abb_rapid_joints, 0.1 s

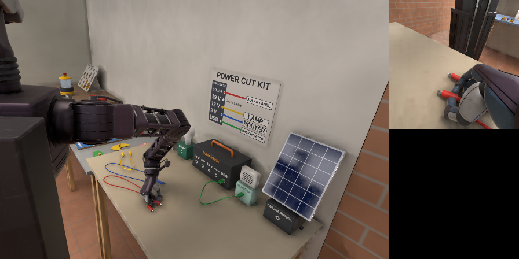R joints 73 48 -128 79 -65 74 77, 287 -319 1, -32 -43 -85, -71 70 -9, 2, tips 15 27 90, 15 46 92, 5 37 53, -8 34 49, -18 34 44. Torso joints 784. Base. Camera -455 -296 639, 91 -19 -37, -18 -98 8
MoveAbsJ [72.6,48.3,-128.1,79.5,-65.3,74.2,76.9], vmax, fine, tool0;
g_MoveTo 2.1;
Set_thumb [14.8,27.2,90.3];
Set_index [15.5,46.4,91.6];
Set_middle [5.5,37.5,53.1];
Set_ring [-8.0,34.3,48.6];
Set_little [-17.9,33.7,43.8];
Set_torso [783.7];
Set_base [0.0,0.0,0.0];

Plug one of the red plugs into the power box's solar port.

MoveAbsJ [75.1,50.2,-128.3,82.8,-65.8,75.4,78.4], vmax, fine, tool0;
g_MoveTo 0.0;
Set_thumb [15.4,33.9,87.4];
Set_index [16.6,39.8,87.6];
Set_middle [5.5,37.7,52.7];
Set_ring [-8.1,34.6,48.2];
Set_little [-17.7,34.0,43.9];
Set_base [0.1,-0.1,0.0];
